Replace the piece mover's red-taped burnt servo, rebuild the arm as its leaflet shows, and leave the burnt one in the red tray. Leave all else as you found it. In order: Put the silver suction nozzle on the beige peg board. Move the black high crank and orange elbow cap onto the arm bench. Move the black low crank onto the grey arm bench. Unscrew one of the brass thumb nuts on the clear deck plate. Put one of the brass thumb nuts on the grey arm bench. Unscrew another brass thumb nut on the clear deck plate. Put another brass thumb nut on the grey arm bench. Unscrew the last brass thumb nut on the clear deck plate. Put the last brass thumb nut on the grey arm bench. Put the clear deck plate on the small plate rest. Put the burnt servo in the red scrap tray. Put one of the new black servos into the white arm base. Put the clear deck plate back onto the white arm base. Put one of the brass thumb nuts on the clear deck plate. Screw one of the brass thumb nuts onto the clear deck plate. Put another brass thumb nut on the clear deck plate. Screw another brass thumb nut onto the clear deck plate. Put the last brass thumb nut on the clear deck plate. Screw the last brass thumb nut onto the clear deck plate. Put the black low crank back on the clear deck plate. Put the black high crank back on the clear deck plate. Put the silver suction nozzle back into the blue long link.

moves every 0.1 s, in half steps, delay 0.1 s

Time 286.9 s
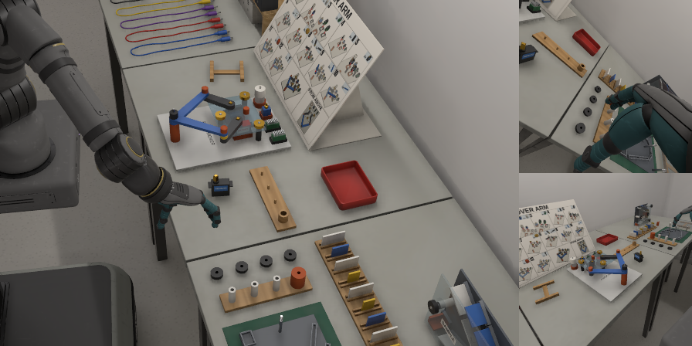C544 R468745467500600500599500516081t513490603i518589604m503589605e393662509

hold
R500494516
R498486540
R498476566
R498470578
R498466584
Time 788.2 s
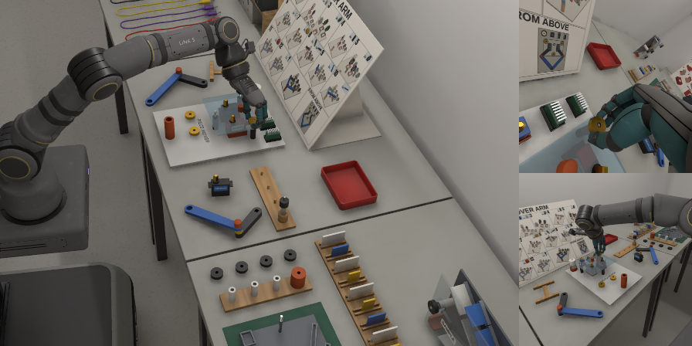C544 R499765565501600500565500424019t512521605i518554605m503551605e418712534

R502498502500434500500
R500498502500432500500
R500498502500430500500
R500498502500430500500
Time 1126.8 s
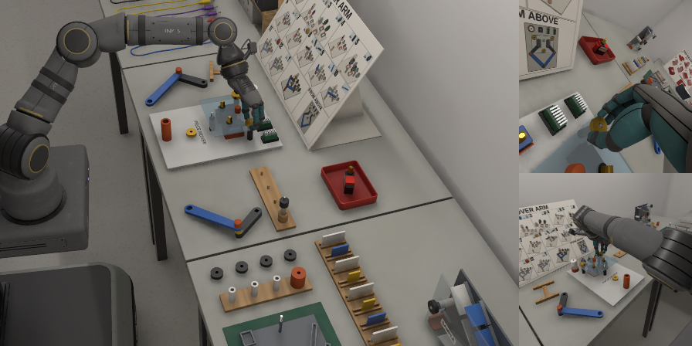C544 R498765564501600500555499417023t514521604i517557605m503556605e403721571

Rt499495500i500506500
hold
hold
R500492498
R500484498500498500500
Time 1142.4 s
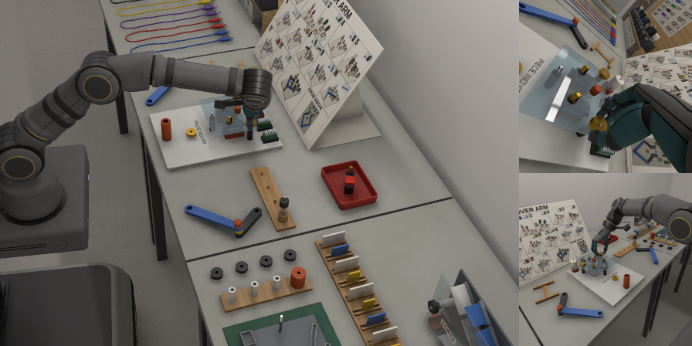C544 R498766564500600500509500600018t513523605i518554605m503553605e420714536

R502498500500568500500
R502498500500568500500
R502498502500568500500e446466518
R502498502500568500500
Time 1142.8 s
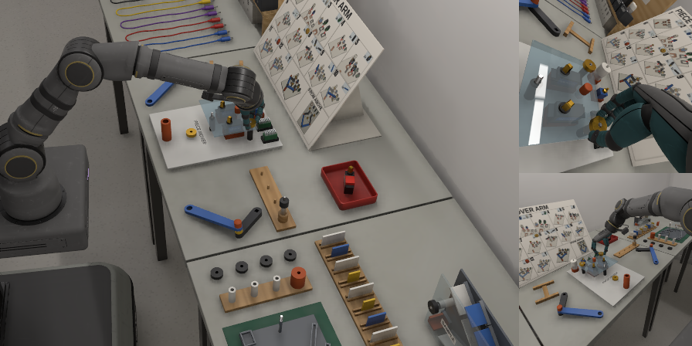C544 R498766564500600500546500589018t513523605i519554605m503552605e410706538

R502498502500568500500
R504498500500568498500
R504498500500568498500
R504498500500568498500
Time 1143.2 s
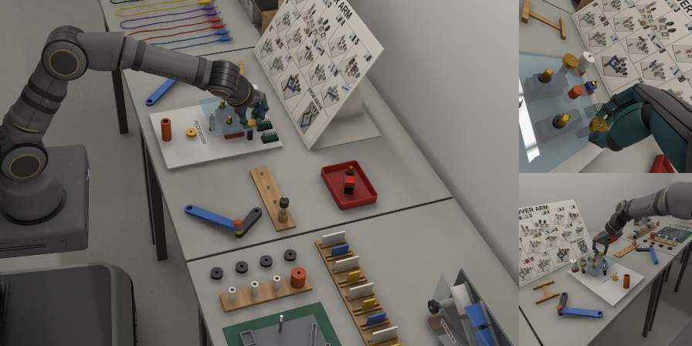C544 R498766564500600500571500570018t512522605i519553605m503552605e405703540

R502498500500568500500
R504498500500568500500
R504498500500568500500
R504500500500568500500
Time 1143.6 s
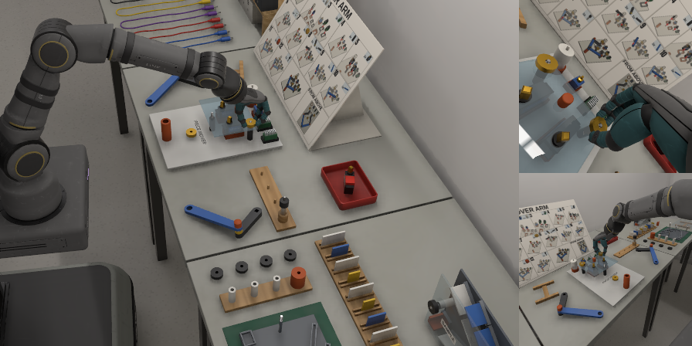C544 R498766564500600500591500541018t512522605i519553605m503552605e399701543

R504500500500568498500e480512558
R504500500500568498500
R504498500500568498500t504518495m501497499
R504498500500568498500t504518494i499491497m501496499
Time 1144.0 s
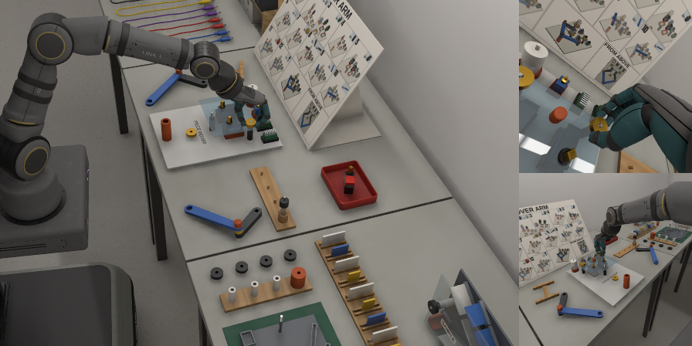C544 R498766564500600501600500506015t512524604i518552605m503551604e396702550

R504498498498568500500m501496499
R504498498498570500500t503516495i499494498m500496499
R504498498498570500500
R504496498500570498500
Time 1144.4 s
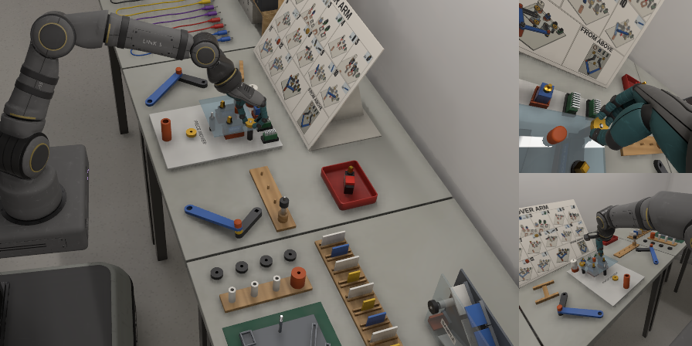C544 R498766564500600501596500471011t513526604i518549604m504549604e395707560

R504498496500568498500
R504498496500568500500
R504498496498566500500
R504498498498564500500
